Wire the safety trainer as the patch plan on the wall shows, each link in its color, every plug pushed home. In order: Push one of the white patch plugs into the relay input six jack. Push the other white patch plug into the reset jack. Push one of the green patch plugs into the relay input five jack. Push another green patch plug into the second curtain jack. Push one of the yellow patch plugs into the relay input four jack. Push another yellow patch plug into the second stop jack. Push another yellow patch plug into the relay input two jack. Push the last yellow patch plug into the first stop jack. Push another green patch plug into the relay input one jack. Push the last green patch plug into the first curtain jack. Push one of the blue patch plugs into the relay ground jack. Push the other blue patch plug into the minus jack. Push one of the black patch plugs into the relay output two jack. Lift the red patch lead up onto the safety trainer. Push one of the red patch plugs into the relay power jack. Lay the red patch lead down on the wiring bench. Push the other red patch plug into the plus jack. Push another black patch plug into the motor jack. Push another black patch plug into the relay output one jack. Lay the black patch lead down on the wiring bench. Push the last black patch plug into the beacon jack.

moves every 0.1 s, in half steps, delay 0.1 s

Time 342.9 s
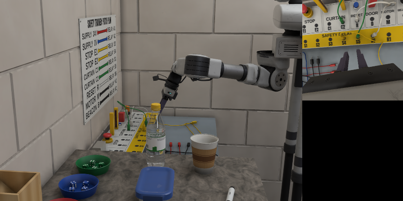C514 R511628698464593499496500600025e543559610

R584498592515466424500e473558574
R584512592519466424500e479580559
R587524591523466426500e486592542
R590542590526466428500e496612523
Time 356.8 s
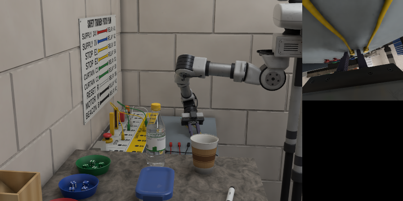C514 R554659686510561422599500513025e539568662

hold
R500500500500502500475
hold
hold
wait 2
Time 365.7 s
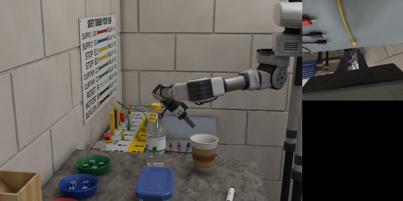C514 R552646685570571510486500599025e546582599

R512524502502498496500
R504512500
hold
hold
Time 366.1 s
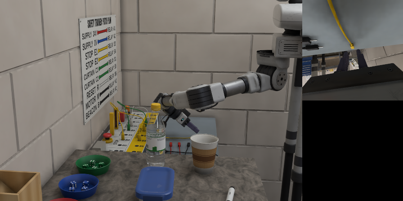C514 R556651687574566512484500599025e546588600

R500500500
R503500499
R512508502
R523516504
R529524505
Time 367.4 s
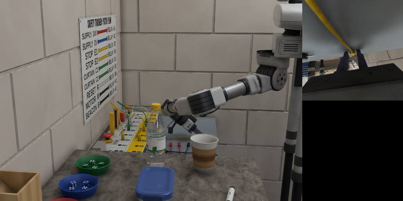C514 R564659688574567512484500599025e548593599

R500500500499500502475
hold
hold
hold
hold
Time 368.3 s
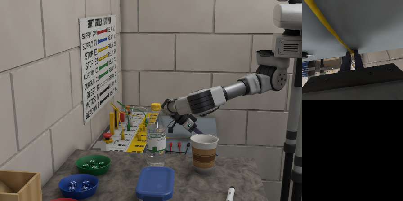C514 R564658688573567512484500599012e547592599

R484438491499502506500e499452490
R463424480498504517500e501428482
R438414468496506528500
R414412457495506538500
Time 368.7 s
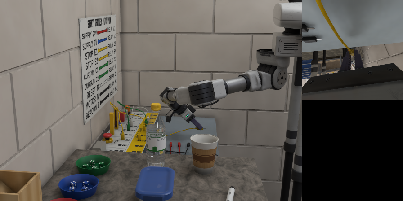C514 R559645685567573510486500599012e547583597

R396416452494508545500
R387426447493510551500e520408479
R381438442495510554500e528412479
R377450437495512559500
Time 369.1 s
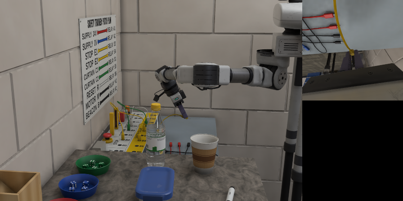C514 R538629675541591504492500600012e550564593

R375462433496512562500
R370472433497512564500e541458463
R367482431498512565500e544470458
R366488433501512564500e540492456
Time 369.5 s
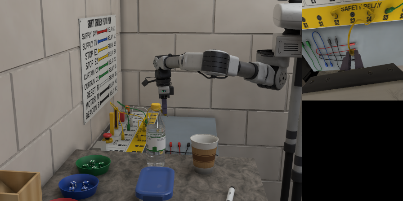C514 R512622662500600500500500600012e557552586

R367496434504512564500e537506457
R371510436503510561500
R375528436504510559500
R384548441505508553500
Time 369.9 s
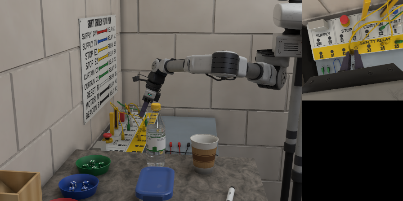C514 R485622649459591503508500600012e565552578

R398568449505508544500e510578474
R424578463503506531500e501576487
R459580480503504520500e499566493
R483568493501502510500
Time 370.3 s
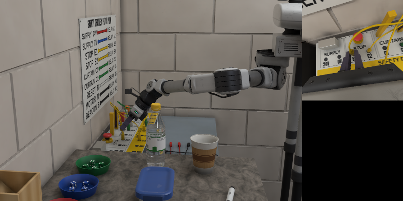C514 R467634639436577508513501599012e567566573

R498552499
R502530501
hold
hold
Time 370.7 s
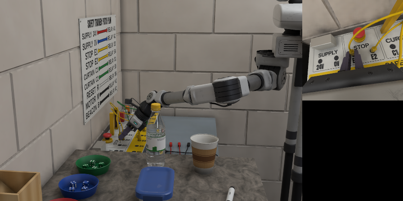C514 R466643639434575508513500599012e566574573

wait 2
R499504502
R497508501
R497512501
R498512499
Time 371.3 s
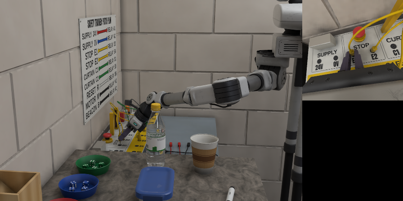C514 R466644639434575508513500599012e566575573

R500512500
R500512500
R500514500
R500516500
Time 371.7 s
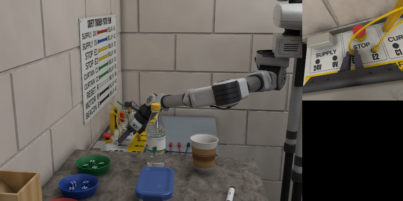C514 R465646639434574508513501599012e566577573

R500518500
R500518500
R500520500
R500524500501500498500
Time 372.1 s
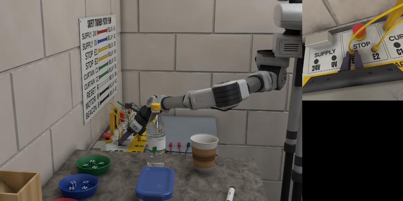C514 R465648639433574509513501599012e566579573

R500524500
R500526500
R500532500e494508506
R500536500
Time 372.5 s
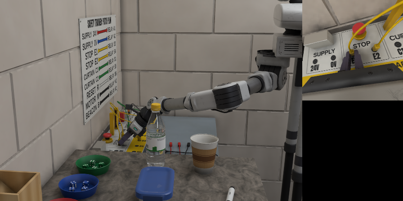C514 R465649639432573509513500599012e566580573

R497504501499500497500
hold
hold
hold
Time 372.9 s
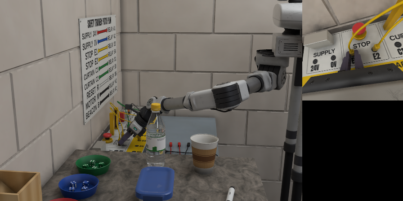C514 R465649639433574509513500599012e566579573

hold
hold
R500502500
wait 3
R498502499500500500514
R498502499500500500513
hold
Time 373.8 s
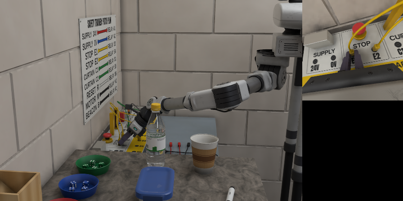C514 R465649639433574509513500599012e566580573

hold
hold
hold
R504496502
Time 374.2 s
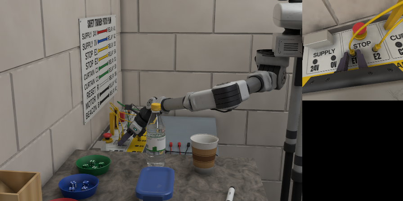C514 R465649638433574509513500599025e566580573

R513488501499500497500
R524474497500502496500
R537454491499512493500
R544438483499524490500e538420473
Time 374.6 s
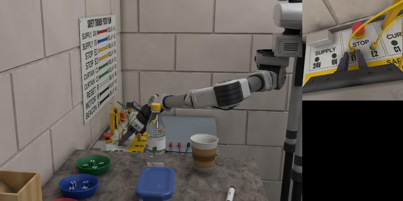C514 R468645638435575510514500599025e568577572

R543426476494540485500e542396477
R539420471492552482500e544402483
R532422472491560479500
R529434472489564478500
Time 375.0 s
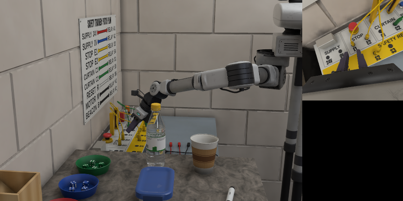C514 R477631633447582523542502591025e576560567

R530444475486570479500
R531454473484574480500
R530462471480578482500e480506512
R531472469475578484500e473492520
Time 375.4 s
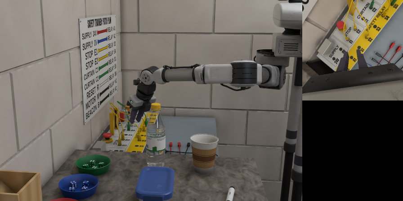C514 R483620628474591533579501561025e578558566

R532480470473578487500e471486523
R532488470471578491500e478486520
R533494468472578494500e484484516
R532498470470576500500e492480511
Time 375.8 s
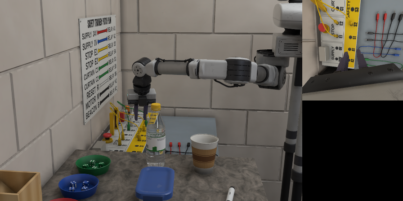C514 R489616621496597523599501510025e574557569

R532502470471576502500e503480504
R531504469471576507500e514480496
R532510467472576510500e522484489
R531518469473576515500e538490477
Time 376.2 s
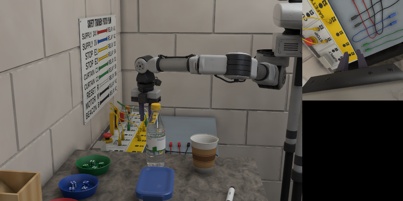C514 R496617615500600503591501458025e574553570

R531524469477576517500e549496470
R532530467480576521500e560506462
R534540466483578523500e571514457
R536556467487578525500e583528452
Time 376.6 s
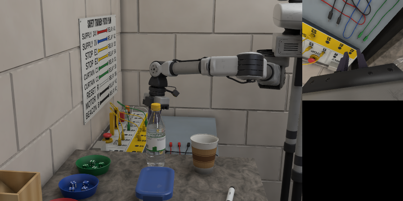C514 R502622609485598490556500417025e583552564

R536572467490576526500e592546453
R534590466494572527500e598566454
R531596469498566524500e594572462
R524590477500552521500e575564475
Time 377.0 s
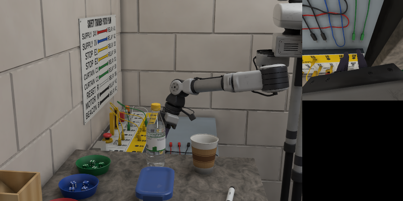C514 R509638602464593498507500400025e601560555

R516574484501536514500e548552488
R507552492501518507500
R499534497
R498516499500502500500
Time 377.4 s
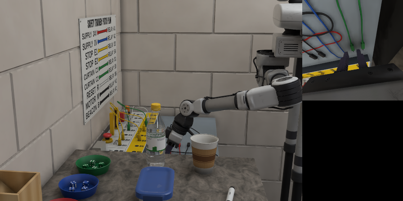C514 R512651599456590507485500401025e612571551

R498506499
hold
hold
R495506502
R487514502
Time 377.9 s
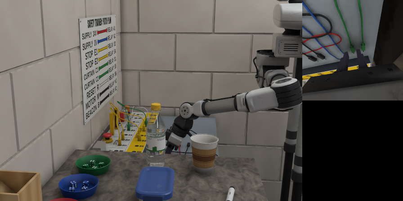C514 R512652599457590507484500401025e612573551

R483522502
R483526502
R487526502
R492522502
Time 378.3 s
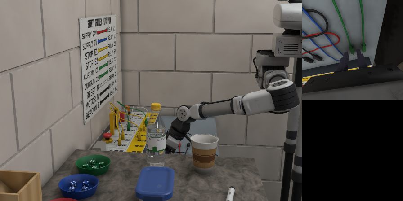C514 R509656599457590507484500401025e608575552

R496514500
R497508501
hold
R500502500
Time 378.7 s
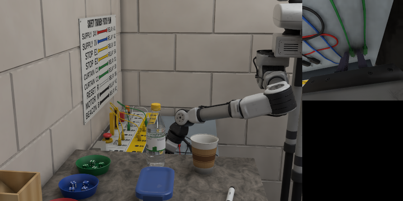C514 R507660600457590507484500401025e607578552

hold
hold
R500500500500502500475
hold
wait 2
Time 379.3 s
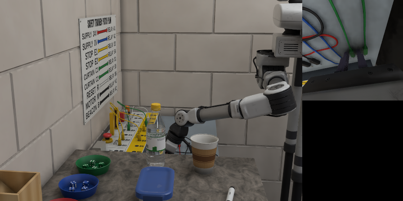C514 R507660600457590507483500401025e607578552

hold
hold
R500490500
R499474502
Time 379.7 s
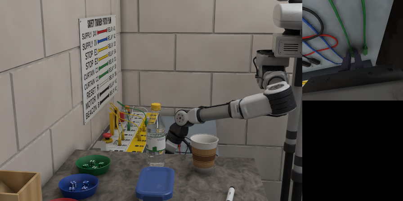C514 R507660600457590508483500401012e607578552

R498452504499494497500
R494432506499484490500
R490420515499470481500
R482414524500454470500
